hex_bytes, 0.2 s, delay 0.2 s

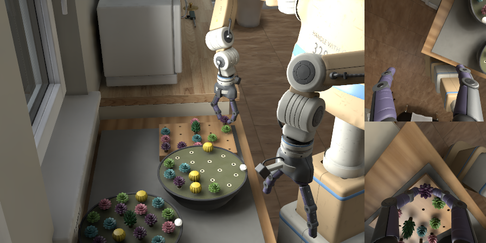R 136 916 1503, 0 100 0, 74 0 -67, 26, tips 0 -21 145, 0 22 146. L 208 682 757, 0 100 0, -47 0 88, 126, tips 0 75 146, 0 -74 147. Base. Camera 982, -1 53 85, 100 2 0

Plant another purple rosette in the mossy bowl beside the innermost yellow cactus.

7FD8026D4800800800E938008008008008008007FB8017FE800800800000800800800800800800800800800
